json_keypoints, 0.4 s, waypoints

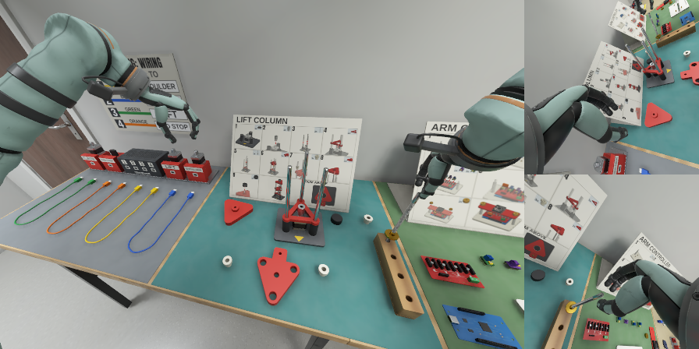R 510 -222 222, 0 0 -100, 92 -38 0, 24, tips 13 21 104, 20 57 105, 6 57 105. L 530 303 293, 0 0 -100, -68 73 0, 32, tips 13 -17 105, 20 -62 105, 5 -62 105. Base. Camera 190 22 464, 77 20 -60, 22 -97 -4
{"right": {"points": [510.3, -222.0, 342.3, 489.8, -213.8, 222.3, 530.1, -230.5, 222.2], "thumb": [12.8, 21.2, 104.0], "index": [20.0, 57.5, 105.0], "middle": [5.6, 57.4, 104.9]}, "left": {"points": [530.2, 302.7, 412.8, 512.1, 321.9, 292.9, 547.7, 283.5, 292.8], "thumb": [12.6, -16.9, 104.6], "index": [20.1, -62.0, 105.3], "middle": [5.1, -61.8, 105.2]}, "base": [0.0, 0.0, 0.000]}

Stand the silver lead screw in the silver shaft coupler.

{"right": {"points": [509.7, -222.5, 299.8, 490.1, -214.0, 179.7, 530.2, -231.1, 179.9], "thumb": [12.9, 21.1, 104.0], "index": [20.1, 57.4, 105.0], "middle": [5.6, 56.7, 105.2]}, "left": {"points": [530.2, 302.5, 412.9, 512.2, 321.7, 292.9, 547.8, 283.4, 292.8], "thumb": [12.7, -16.8, 104.6], "index": [20.3, -62.3, 105.1], "middle": [5.1, -61.2, 105.4]}, "base": [-0.1, 0.0, 0.000]}
